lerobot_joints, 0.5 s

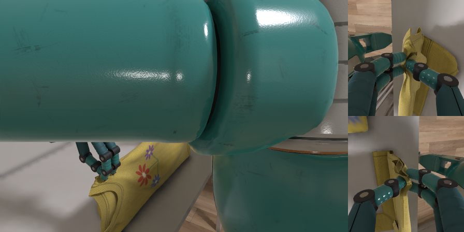R joints 85 66 -77 111 -69 91 62, 335 -206 956, -37 0 -93, -93 0 37, 0, tips 0 -7 143, 12 8 145, -12 7 145. L joints 87 60 -79 109 -68 90 65, 341 168 957, -37 0 -93, 93 0 -37, 0, tips 0 7 143, 12 -8 145, -12 -8 145. Torso joints 486. Base. Camera 35 423 1229, 44 -82 -37, -88 -47 -1
{"right_j1.pos": 85.0, "right_j2.pos": 66.0, "right_j3.pos": -77.5, "right_j4.pos": 111.4, "right_j5.pos": -68.8, "right_j6.pos": 90.9, "right_j7.pos": 61.7, "right_grip.pos": 0, "right_thumb_x.pos": 0.0, "right_thumb_y.pos": -6.5, "right_thumb_z.pos": 142.7, "right_index_x.pos": 11.5, "right_index_y.pos": 7.6, "right_index_z.pos": 144.7, "right_middle_x.pos": -11.5, "right_middle_y.pos": 7.1, "right_middle_z.pos": 144.8, "left_j1.pos": 87.4, "left_j2.pos": 59.9, "left_j3.pos": -78.6, "left_j4.pos": 108.5, "left_j5.pos": -68.0, "left_j6.pos": 90.1, "left_j7.pos": 65.3, "left_grip.pos": 0, "left_thumb_x.pos": 0.0, "left_thumb_y.pos": 7.4, "left_thumb_z.pos": 143.2, "left_index_x.pos": 11.5, "left_index_y.pos": -7.8, "left_index_z.pos": 145.0, "left_middle_x.pos": -11.5, "left_middle_y.pos": -8.4, "left_middle_z.pos": 145.1, "t1.pos": 486.3, "forward.pos": 0.0, "left.pos": 0.0, "turn_left.pos": 0.0}

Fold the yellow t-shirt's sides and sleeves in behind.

{"right_j1.pos": 85.5, "right_j2.pos": 64.1, "right_j3.pos": -79.7, "right_j4.pos": 106.8, "right_j5.pos": -69.5, "right_j6.pos": 90.2, "right_j7.pos": 58.6, "right_grip.pos": 0, "right_thumb_x.pos": 0.0, "right_thumb_y.pos": 9.3, "right_thumb_z.pos": 133.9, "right_index_x.pos": 11.5, "right_index_y.pos": -5.1, "right_index_z.pos": 139.2, "right_middle_x.pos": -11.5, "right_middle_y.pos": -5.9, "right_middle_z.pos": 138.7, "left_j1.pos": 87.6, "left_j2.pos": 58.0, "left_j3.pos": -80.5, "left_j4.pos": 104.0, "left_j5.pos": -68.8, "left_j6.pos": 89.5, "left_j7.pos": 62.3, "left_grip.pos": 0, "left_thumb_x.pos": 0.0, "left_thumb_y.pos": -10.6, "left_thumb_z.pos": 133.2, "left_index_x.pos": 11.5, "left_index_y.pos": 6.1, "left_index_z.pos": 138.6, "left_middle_x.pos": -11.5, "left_middle_y.pos": 6.5, "left_middle_z.pos": 138.1, "t1.pos": 485.9, "forward.pos": -0.2, "left.pos": 0.2, "turn_left.pos": 0.0}
